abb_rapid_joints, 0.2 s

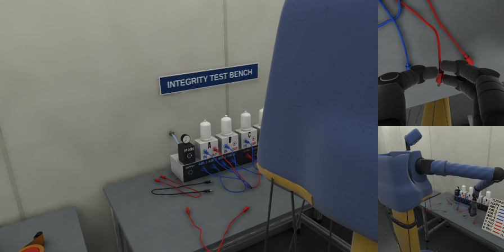R joints 78 71 -116 111 -59 -7 -106, 491 -484 69, -14 10 -99, -60 -80 0, 3, tips 0 -16 159, 15 7 160, -15 13 161. Torso joints 934. Base. Camera -361 719 799, 79 -52 -32, -57 -82 -6
MoveAbsJ [78.2,71.2,-115.6,111.5,-59.4,-7.3,-106.3], vmax, fine, tool0;
g_MoveTo 3.1;
Set_thumb [0.0,-15.7,159.0];
Set_index [15.2,7.1,159.7];
Set_middle [-15.2,12.7,160.8];
Set_torso [934.3];
Set_base [0.0,0.0,0.0];

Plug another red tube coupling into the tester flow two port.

MoveAbsJ [77.4,73.1,-112.2,110.8,-58.1,-4.6,-88.5], vmax, fine, tool0;
g_MoveTo 0.0;
Set_thumb [0.0,4.0,145.7];
Set_index [15.2,-7.4,150.6];
Set_middle [-15.2,-5.2,150.5];
Set_base [0.1,0.0,0.0];
